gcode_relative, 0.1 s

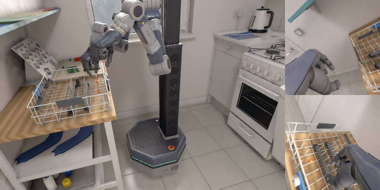R 399 173 973, 0 0 -100, 78 63 0, 13, tips 15 27 124, 15 66 125, 6 44 74, -10 40 66, -21 39 59. L 344 421 1097, 17 0 -98, -95 -26 -17, 17, tips 15 -24 124, 15 -69 125, 6 -43 75, -10 -41 66, -21 -40 59. Base. Camera 339 1112 1328, -19 -85 -50, -97 25 -6

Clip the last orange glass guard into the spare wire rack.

T1 G91 G1 X2.4 Y-23.0 Z0.0 A0.2 B0.0 C-1.6 S14.0
T2 G91 G1 X-0.1 Y-0.3 Z0.2 A0.0 B0.0 C0.0 S17.0
